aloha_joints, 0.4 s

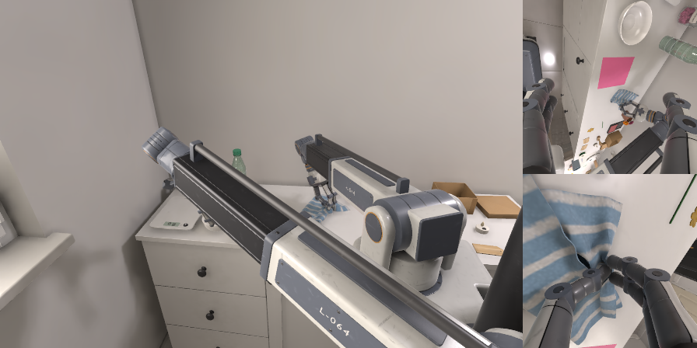R joints 67 83 184 -14 -112 154, 191 -637 832, -40 35 -85, -63 57 53, 0, tips 0 -8 145, 12 4 146, -12 6 146. L joints -35 102 232 33 -92 139, 521 -327 1039, -21 -52 -83, 23 -85 47, 126, tips 0 75 145, 12 -74 147, -12 -74 147. Torso joints 601. Camera 242 363 1478, 18 -87 -46, -98 -18 -5
[-0.617, 1.774, 0.232, 0.572, -1.609, 2.435, 1.00, 0.000, 0.075, 0.145, 0.012, -0.074, 0.147, -0.012, -0.074, 0.147, 1.165, 1.454, 0.184, -0.246, -1.956, 2.680, 0.00, 0.000, -0.008, 0.145, 0.012, 0.004, 0.146, -0.012, 0.006, 0.146, 0.601]

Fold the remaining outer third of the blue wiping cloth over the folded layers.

[-0.617, 1.774, 0.232, 0.572, -1.609, 2.435, 1.00, 0.000, 0.075, 0.145, 0.012, -0.074, 0.147, -0.012, -0.074, 0.147, 1.175, 1.454, 0.186, -0.217, -1.960, 2.779, 0.00, 0.000, 0.000, 0.141, 0.012, -0.002, 0.143, -0.012, 0.000, 0.143, 0.601]
